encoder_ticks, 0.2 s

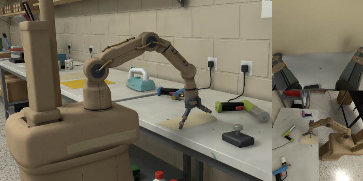R joints 15 59 78 -4 40 -37, 466 -92 13, 18 2 -98, 98 11 18, 106, tips 0 -88 104, 10 92 103, -10 92 103. Torso joints 535. Camera -464 -1129 445, 51 83 -20, 85 -53 -4
2218,2717,2930,2008,2500,1628,106,0,-88,104,10,92,103,-10,92,103,535

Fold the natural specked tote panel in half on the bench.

2209,2748,2878,1972,2550,1630,106,0,-95,96,10,92,103,-10,92,103,535
